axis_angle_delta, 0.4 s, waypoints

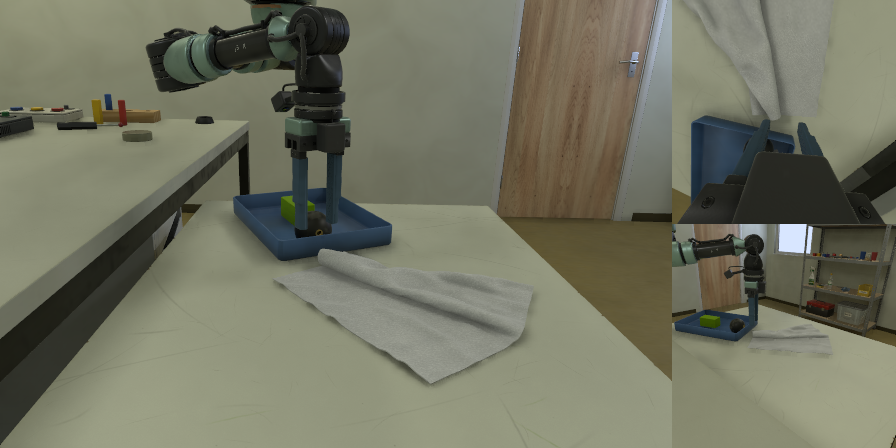R 511 92 802, 0 0 -100, 57 -82 0, 40. Camera 1189 103 1019, -95 2 -32, 1 100 2

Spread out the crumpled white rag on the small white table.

position: -0.7 0.1 -0.8; rotation: 0.63 -0.69 0.34 7.8; gripper: 2.4
